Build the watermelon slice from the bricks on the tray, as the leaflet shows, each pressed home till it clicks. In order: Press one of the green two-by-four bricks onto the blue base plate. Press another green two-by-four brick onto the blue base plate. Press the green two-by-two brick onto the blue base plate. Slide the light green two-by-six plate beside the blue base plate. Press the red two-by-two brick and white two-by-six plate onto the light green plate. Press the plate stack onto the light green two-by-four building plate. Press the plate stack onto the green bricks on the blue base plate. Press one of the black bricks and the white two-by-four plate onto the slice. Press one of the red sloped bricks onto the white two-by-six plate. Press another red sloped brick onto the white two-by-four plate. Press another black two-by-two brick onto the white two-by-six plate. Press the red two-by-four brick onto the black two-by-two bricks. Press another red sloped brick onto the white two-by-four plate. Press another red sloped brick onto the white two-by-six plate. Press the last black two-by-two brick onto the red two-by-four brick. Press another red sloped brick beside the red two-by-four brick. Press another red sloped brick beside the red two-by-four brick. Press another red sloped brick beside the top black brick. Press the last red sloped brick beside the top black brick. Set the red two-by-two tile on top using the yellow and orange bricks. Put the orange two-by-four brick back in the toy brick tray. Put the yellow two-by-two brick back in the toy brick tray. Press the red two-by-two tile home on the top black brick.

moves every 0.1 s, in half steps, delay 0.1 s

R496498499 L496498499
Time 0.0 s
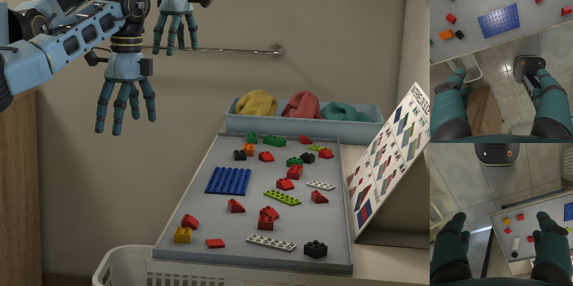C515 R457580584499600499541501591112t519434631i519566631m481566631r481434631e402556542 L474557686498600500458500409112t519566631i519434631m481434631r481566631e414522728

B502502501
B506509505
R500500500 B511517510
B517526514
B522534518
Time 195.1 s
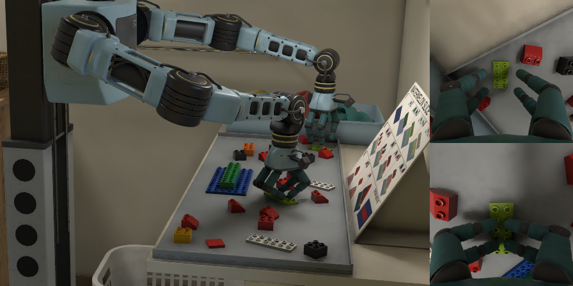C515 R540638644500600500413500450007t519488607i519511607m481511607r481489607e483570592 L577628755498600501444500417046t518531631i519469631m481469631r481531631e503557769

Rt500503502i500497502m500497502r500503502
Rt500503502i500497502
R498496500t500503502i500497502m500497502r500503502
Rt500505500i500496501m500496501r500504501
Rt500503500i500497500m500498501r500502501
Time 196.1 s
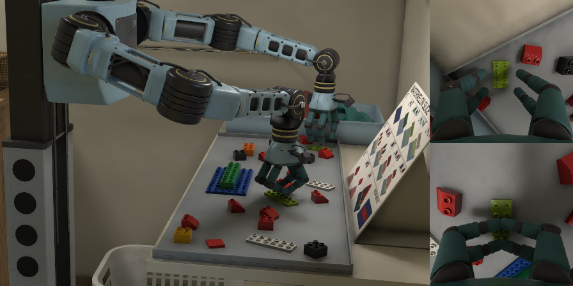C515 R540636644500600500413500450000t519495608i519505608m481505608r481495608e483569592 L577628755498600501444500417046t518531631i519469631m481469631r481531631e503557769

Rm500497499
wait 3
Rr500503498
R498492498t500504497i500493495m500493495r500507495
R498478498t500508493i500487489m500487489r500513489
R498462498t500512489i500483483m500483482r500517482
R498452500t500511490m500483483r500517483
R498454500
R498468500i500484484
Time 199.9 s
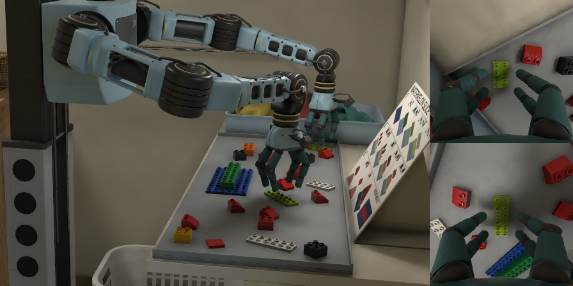C515 R540627644500600500413500450045t519469631i519530632m481532632r481469632e484566591 L577628755498600501444500417046t518531631i519469631m481469631r481531631e503557769

Rt500509498i500486497m500487497r500514497
Rt500501500i500499500m500498500r500502500
Ri500501500
Rm500504501r500495501
Rt500498500
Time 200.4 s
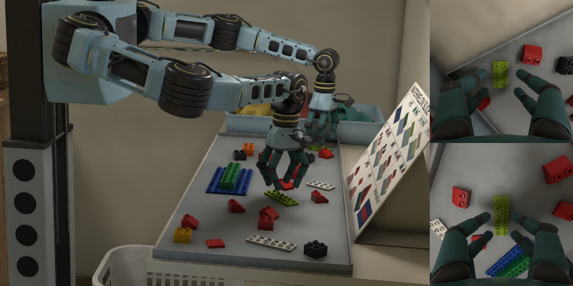C515 R540627644500600500413500450034t519474631i519525631m481525631r481476631e484566591 L577628755498600501444500417046t518531631i519469631m481469631r481531631e503557769

hold
R498500498
R498504498
R498506498
R498508498
R496510499
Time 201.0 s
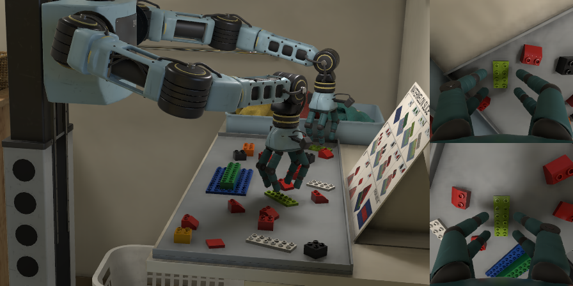C515 R540628643500600500413500450039t519472631i519527631m481528631r481473631e484566591 L577628755498600501444500417046t518531631i519469631m481469631r481531631e503557769

R496510499
R498510498
hold
R498504500
hold
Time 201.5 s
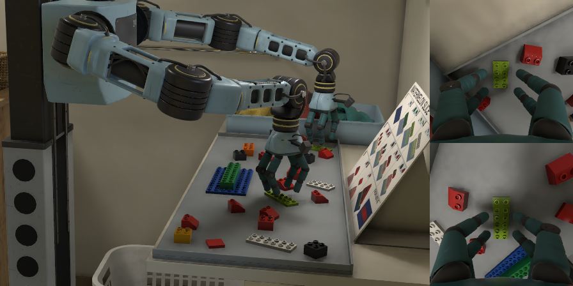C515 R540630643500600500413500450039t519472631i519527631m481528631r481473631e483567591 L577628755498600501444500417046t518531631i519469631m481469631r481531631e503557769

hold
hold
R498506498500502498500
R500516498500504498500
R500522498
R500522500
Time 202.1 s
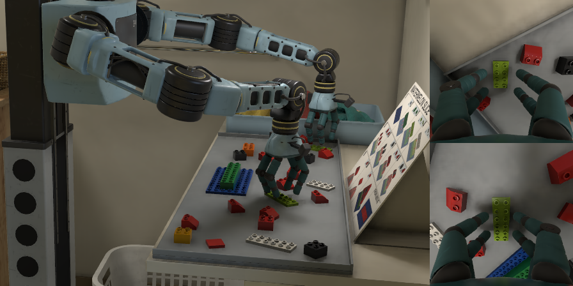C515 R540632643501600500412501452039t519472631i519527631m481528631r481473631e483568591 L577628755498600501444500417046t518531631i519469631m481469631r481531631e503557769

R498520500
R496516501
R496510501
hold
hold
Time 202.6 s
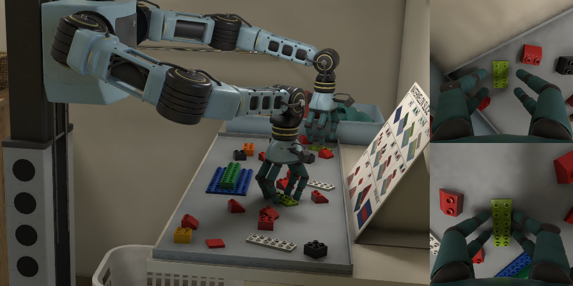C515 R540635643501600500412501452039t519472631i519527631m481528631r481472631e483569592 L576628755498600501444500417046t518531631i519469631m481469631r481531631e503557769

hold
Rt500505500i500496500m500495500r500505500
hold
R498504498500500500500i500496500
Rt500505498i500492498m500492498r500508498
Rt500515495i500477492m500477492r500523492
Rt500522491i500467485m500467485r500533485
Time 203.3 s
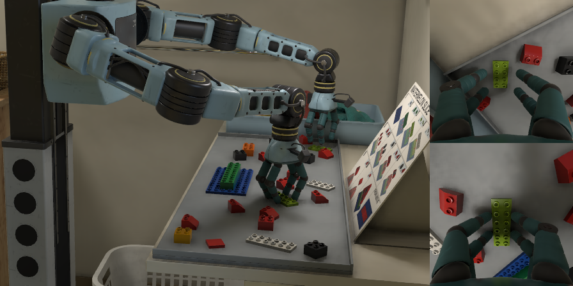C515 R540635644501600500412501452030t519477631i519523631m481523631r481477631e483569592 L576628755498600501444500417046t518531631i519469631m481469631r481531631e503557769

Rt500514495i500478491m500478491r500522491
Rt500503500i500495499m500495499r500504499
Rt500492504i500511506m500509505r500491505
R500506502t500491504i500513507m500511506r500490506
Rt500492503i500512505m500510505r500490505
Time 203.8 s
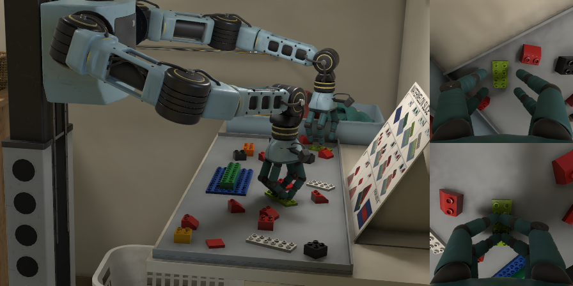C515 R540634643501600500412501452000t519489627i519505624m481507625r481493624e483569591 L576628754499600501444500417046t518531631i519469631m481469631r481531631e503557769

Ri500511504m500508504r500491504
Rt500496501m500505502r500494502
Ri500505503m500504502r500495502
Ri500504502m500503501
R498506498t500498500i500503501m500503501r500497501
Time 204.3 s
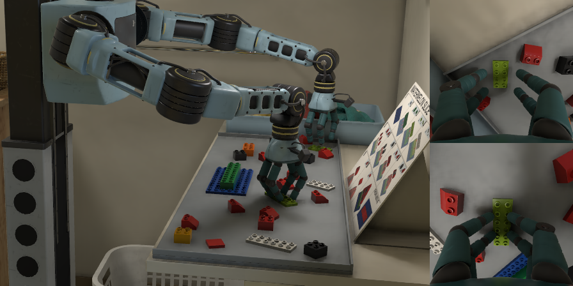C515 R540634644501600499412500452021t519480630i519518629m481518630r481482630e483569592 L576628755498600501444500417046t518531631i519469631m481469631r481531631e503557769

R498502498t500496501i500504501m500504501r500496501 L498498498
Rt500494501i500506501m500506501r500494501
R500500498t500494501i500506501m500507501r500494501
Rt500496500m500505500r500495500
Ri500503500
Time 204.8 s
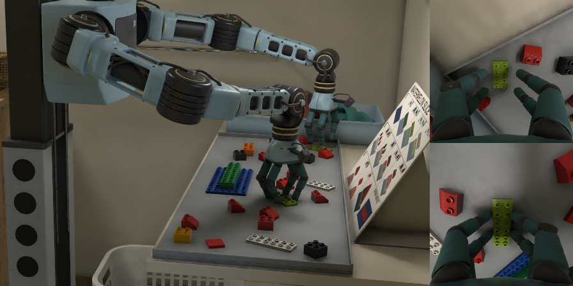C515 R540635644501600500412500452033t518475631i519525631m481524631r481476631e483569592 L577628755498600501444500417046t518531631i519469631m481469631r481531631e503557769

hold
R498500498
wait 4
Rt500505500i500495500m500495500r500505500
hold
Rt500505500
Rt500505500i500495500m500495500r500504500
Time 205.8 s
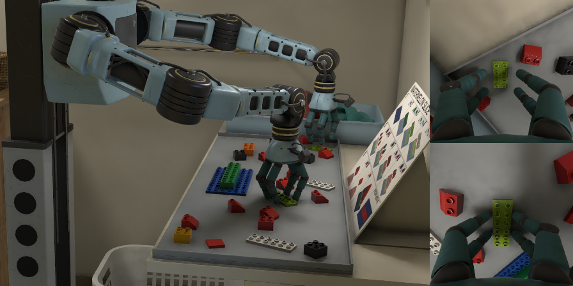C515 R540635643501600500412501452033t518475631i519525631m481525631r481475631e483569592 L576628755498600501444500417046t518531631i519469631m481469631r481531631e503557769

Rt500505500i500495500m500495500r500504500
Rt500505500i500495500m500495500r500504500
R498502500t500506500i500495500m500495500r500504500
Rt500506500i500495500m500495500r500504500
Rt500506500i500495500m500495500r500504500
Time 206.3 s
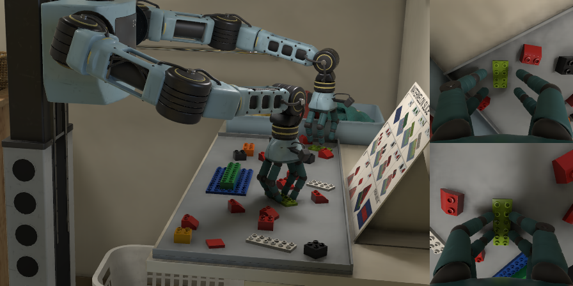C515 R540634644501600500412501452021t519482631i519519631m481519631r481480631e483569592 L576628755498600501444500417046t518531631i519469631m481469631r481531631e503557769

Rt500506500i500495500m500495500r500504500
Rt500506500i500495500m500495500r500499500
Rt500501500i500501500m500495500
Rt500503499i500496499m500496499r500503500
hold
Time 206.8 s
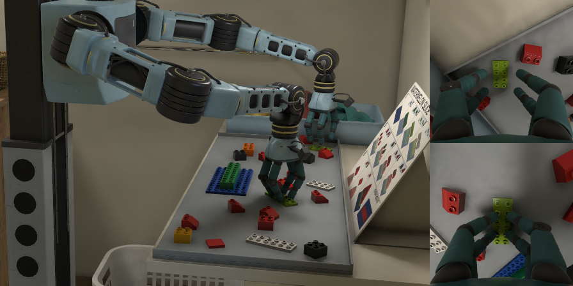C515 R540634644501600499412501452012t518488632i519516631m481515632r481482631e483569592 L576628755498600501444500417046t518531631i519469631m481469631r481531631e503557769

Rt500500499i500499500m500500499r500502500
R497506496t500491500i500505500m500507500r500495500
Rt500485500i500510500m500512500r500490500
Rt500486500i500510500m500512500r500490500
Rm500509500
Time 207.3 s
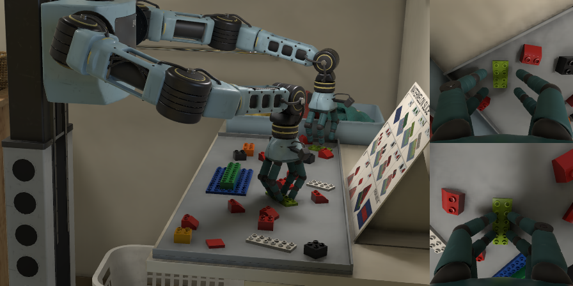C515 R540634644501600499412501452021t518482631i519519631m481518631r481481631e483569592 L576628755498600501444500417046t518531631i519469631m481469631r481531631e503557769

hold
hold
R498500500
hold
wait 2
Rt500501500i500499500m500499500r500501500
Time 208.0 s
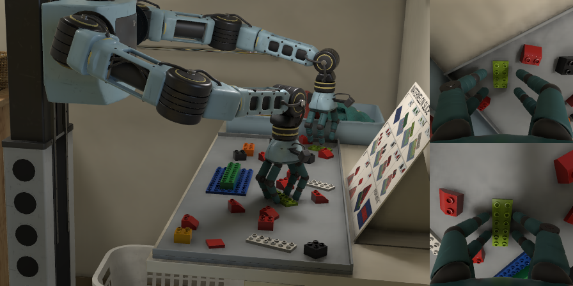C515 R540635644501600500412501452035t518474631i519526631m481526631r481475631e483569592 L576628755498600501444500417046t518531631i519469631m481469631r481531631e503557769

hold
hold
hold
hold
Rt500501500
Ri500499500m500499500
Rr500501500
hold
Rt500501500
hold
Ri500499500
Rm500499500
Rt500501500r500501500
hold
hold
Ri500499500
Rt500501500
hold
Rm500499500r500501500
hold
Rt500501500
hold
hold
hold
Rt500501500m500499500
hold
hold
hold
Rt500501500
Rm500499500
hold
hold
hold
Rt500501500
Rm500499500
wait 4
Rt500501500
Rm500499500
hold
hold
R498500498t500490500i500506500m500508500r500494500
R498494498t500490500
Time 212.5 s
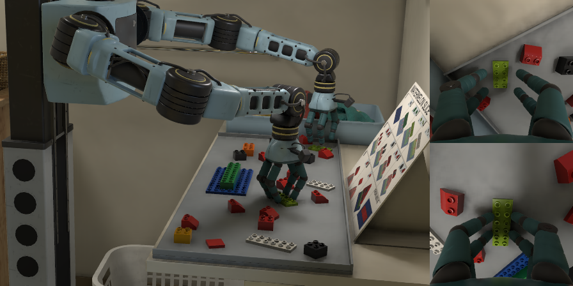C515 R540634644501600500412501452026t518481630i519523631m481521631r481477631e483569592 L576628755498600501444500417046t518531631i519469631m481469631r481531631e503557769

R498484498t500491500
R498472498t500496500
R496462499
R496458501
R498468500
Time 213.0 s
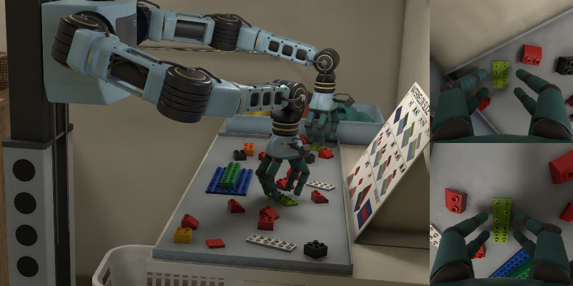C515 R540631643501600500412501452042t518471630i519529631m481529631r481471631e483568591 L577628754498600501444500417046t518531631i519469631m481469631r481531631e503557769

hold
R498492498
hold
hold
hold
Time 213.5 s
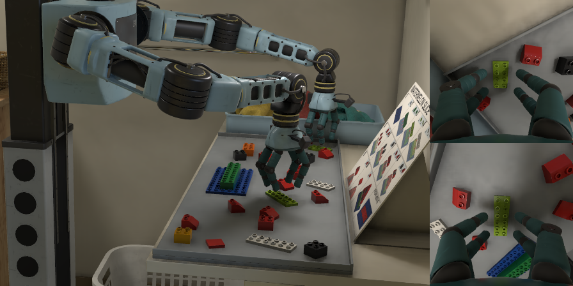C515 R540627644501600500412501452042t518471630i519529631m481529631r481471631e483566590 L577628754498600501444500417046t518531631i519469631m481469631r481531631e503557769

Rt500498501i500502501m500502501r500498501
Rt500489503i500511503m500511503r500489503
Rt500478503i500524503m500524503r500476503
Rt500470500i500532500m500532500r500468500
Rt500473498i500528498m500529498r500471498
hold
Rr500491498
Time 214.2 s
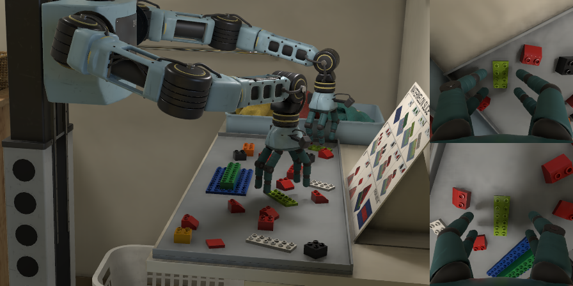C515 R540627644501600500412501452099t518442633i519557633m481557633r481443633e483566590 L577628755498600501444500417046t518531631i519469631m481469631r481531631e503557769

hold
hold
Rt500512500i500489500m500489500r500511500
hold
Rt500511499i500490499r500510499
Rt500510499i500491499m500491499r500509499
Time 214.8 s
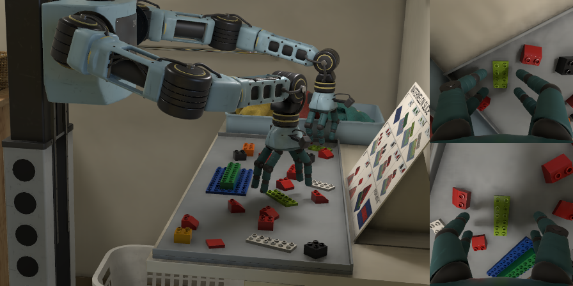C515 R540627644501600500412501452099t518443632i519558632m481559632r481441632e483566590 L577628755498600501444500417046t518531631i519469631m481469631r481531631e503557769

Rt500511498i500490499m500491499r500510499
Rt500512492i500489497m500490499r500511498
Rt500515486i500489491m500489493r500512492
Rt500516483i500485485m500488487r500514486
Rt501513486i500484483m500483482r500516483
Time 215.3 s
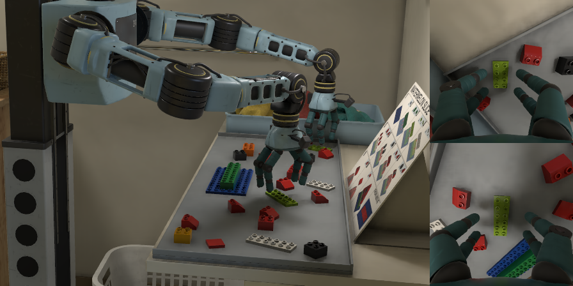C515 R540627644501600500412501452067t518460624i519544629m481545630r481456630e483566590 L577628755498600501444500417046t518531631i519469631m481469631r481531631e503557769

Rt500507493i500487486m500486485r500513486
Rt500503497i500492491m500489489r500509490
Ri500497496m500496495r500504495
Rt500501499i500498498m500498497r500502497
Rt500502499i500497499m500498500r500502500
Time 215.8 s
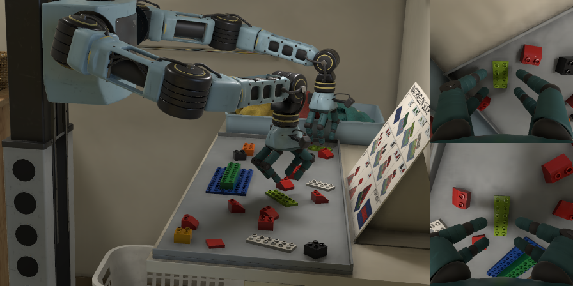C515 R540627644501600500412501452037t519473611i519527611m481527611r481473611e483566590 L577628755498600501444500417046t518531631i519469631m481469631r481531631e503557769

Rt500505497i500493497m500494498r500506498
Rt500500499i500500499m500500499r500500499
Rt500499500m500501499
Ri500503501r500497500
R498500500i500502501
R498502500
R498506500
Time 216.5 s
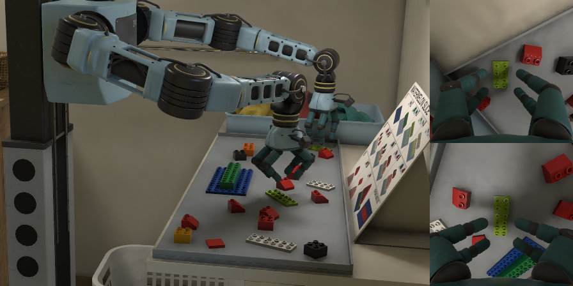C515 R540627644501600500412501452035t519474610i519526610m481526610r481474610e483566590 L577628755498600501444500417046t518531631i519469631m481469631r481531631e503557769

R498510498
R498514498
R498518498
R498520498
R498522498
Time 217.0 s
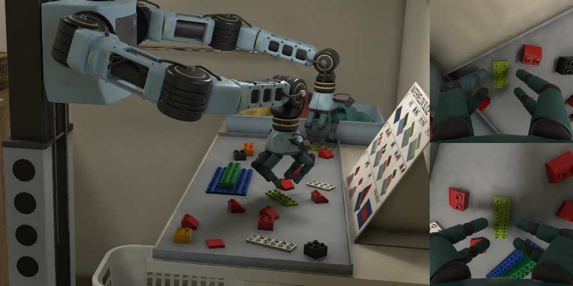C515 R540630644501600500412500452035t519474610i519526610m481526610r481474610e483568591 L577628755498600501444500417046t518531631i519469631m481469631r481531631e503557769

R498518498
R498514500
R498508500
hold
hold
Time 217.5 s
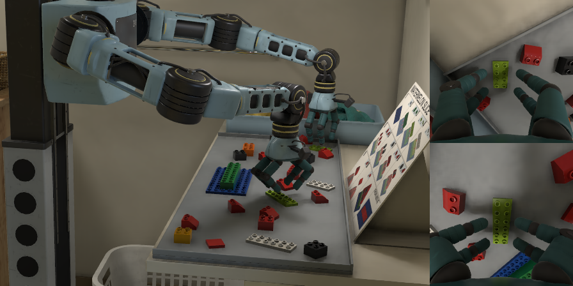C515 R540633644501600500412500452035t519474610i519526610m481526610r481474610e483569591 L577628755498600501444500417046t518531631i519469631m481469631r481531631e503557769

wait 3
R498510498500506500500e503498504
R498520498500512500500
R498526498
R498526498
R498522498
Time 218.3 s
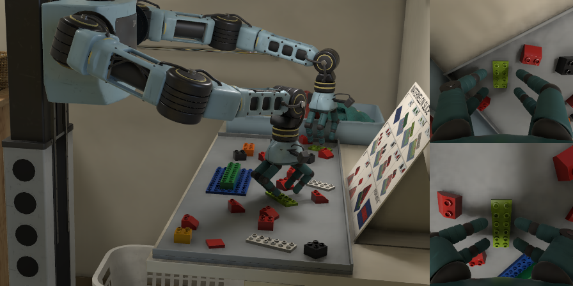C515 R540636644501600500410500456035t519474610i519526610m481526610r481474610e483569592 L576628755498600501444500417046t518531631i519469631m481469631r481531631e503557769

R498518498
R498512500
R498508500
hold
R498502498
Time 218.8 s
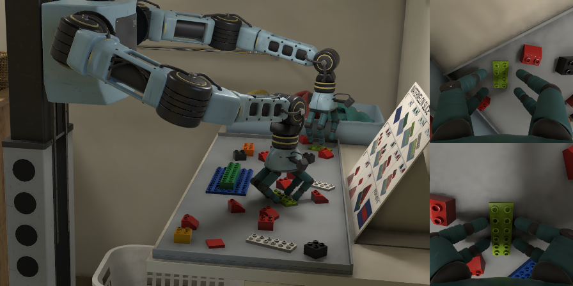C515 R540640644501600500410500457035t519474610i519526610m481526610r481474610e483571593 L577628755498600501444500417046t518531631i519469631m481469631r481531631e503557769

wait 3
R500504498
R500506498
hold
R498508498
hold
hold
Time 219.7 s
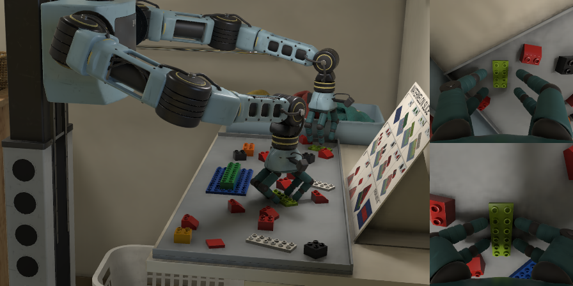C515 R540640643501600500410501457035t519474610i519526610m481526610r481474610e483571593 L576628755498600501444500417046t518531631i519469631m481469631r481531631e503557769

hold
Rt500504499i500496499m500496499r500504499
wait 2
Rt500505500i500495500m500495500r500505500
Rt500505500i500495500
R498504498500502500500m500496501r500504501
Rt500505500i500495500m500495500r500505500
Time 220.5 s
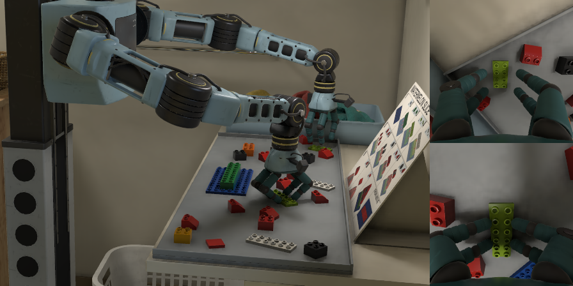C515 R540640643501600500410501457024t519480609i519521609m481521609r481479609e483571593 L576628755498600501444500417046t518531631i519469631m481469631r481531631e503557769

Rt500505500r500505500
Rt500500501i500496500m500495500r500505500
Rt500500499i500499500m500499500r500501500
Rt500502498i500496498m500497498r500503498
R498510498t500504498i500495497m500496497r500504497
Ri500495498
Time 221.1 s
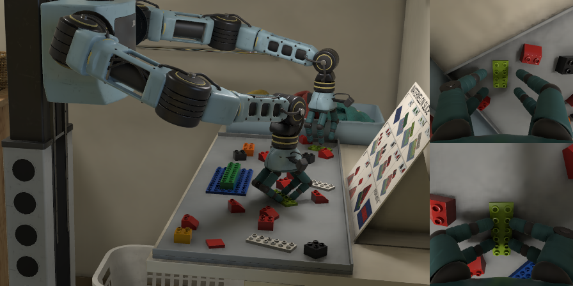C515 R540640644501600500410501457019t519483608i519518609m481518608r481483608e483571593 L576628755498600501444500417046t518531631i519469631m481469631r481531631e503557769

hold
hold
Rt500501500i500498500m500498500r500502500
Rt500499500i500501500m500501500r500499500
Rt500495501i500504501m500504501r500495501
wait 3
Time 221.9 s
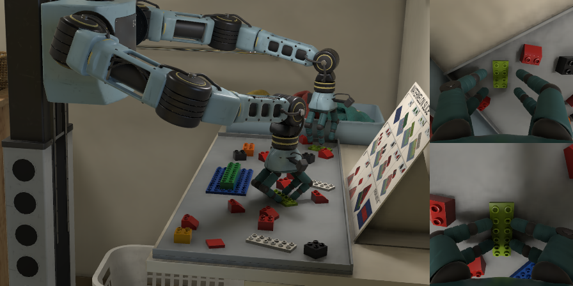C515 R540640644501600499410501457025t518480609i519521608m481521608r481480608e483571593 L576628755498600501444500417046t518531631i519469631m481469631r481531631e503557769

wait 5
R498502498
hold
hold
hold
hold
R498498498
R498496498
R498492498
R498490498
R498490498
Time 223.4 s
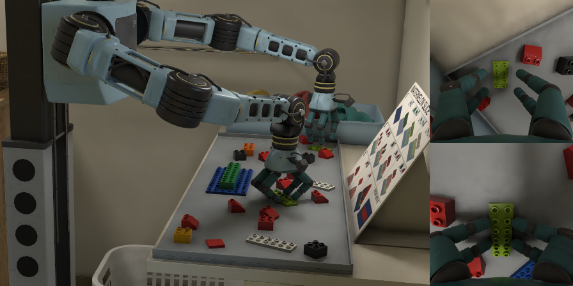C515 R540640643501600499410500457028t519478609i519522609m481522609r481478609e483571593 L577628755498600501444500417046t518531631i519469631m481469631r481531631e503557769

hold
hold
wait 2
R498498500t500501499i500498499m500498499r500502499
Rt500504498i500494497m500495497r500505497
Rt500502499i500497499m500498499r500502499
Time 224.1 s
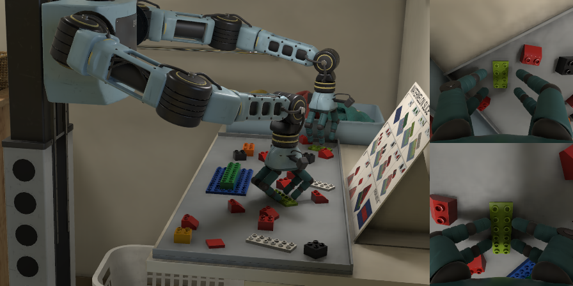C515 R540639643501600500410500457027t519479609i519521609m481521609r481479609e483571592 L577628755498600501444500417046t518531631i519469631m481469631r481531631e503557769

Rt500504498i500494497m500494497r500506497
R498502498t500499502i500502502m500501502r500499502
R498506498
R498510498i500503502
R498512498t500499500
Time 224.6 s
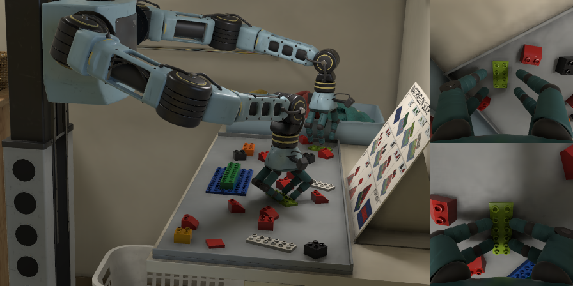C515 R540639643501600500410500457023t518480609i519519609m481519608r481481608e483571593 L576628755498600501444500417046t518531631i519469631m481469631r481531631e503557769

hold
hold
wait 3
R498500500
R498496500
R498492500
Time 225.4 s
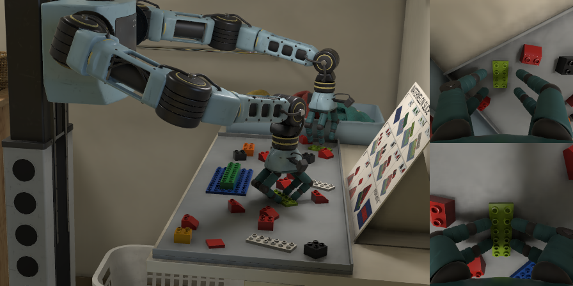C515 R540640643501600500410500457025t518479609i519521609m481521609r481479609e483571593 L576628755498600501444500417046t518531631i519469631m481469631r481531631e503557769

R498488498
hold
hold
hold
R498498500
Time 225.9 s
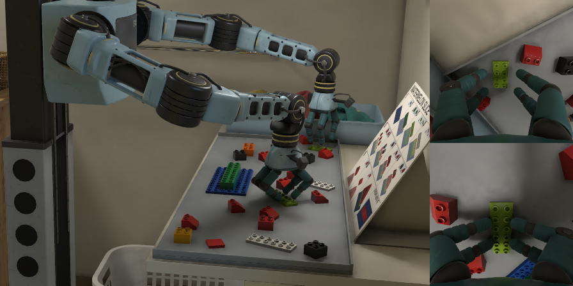C515 R540638643501600500410500457024t518480609i519520609m481520609r481480609e483571592 L577628755498600501444500417046t518531631i519469631m481469631r481531631e503557769

hold
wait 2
R498504498
R496508499
R496510499
hold
